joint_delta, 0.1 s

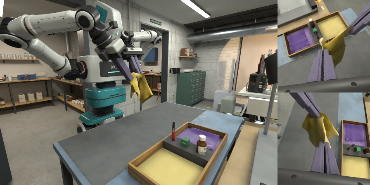R joints 136 50 -123 92 -28 71 -60, 463 -147 311, 0 64 -77, 100 0 0, 2. L joints 137 14 -98 112 95 -73 -95, 426 -42 314, 61 -15 -78, -27 -96 -2, 3. Torso joints 372. Base. Camera 892 -532 364, -68 70 -20, 72 70 -1

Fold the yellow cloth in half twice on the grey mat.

R500501500500500500500501 L500500500500500500500540 B500500500
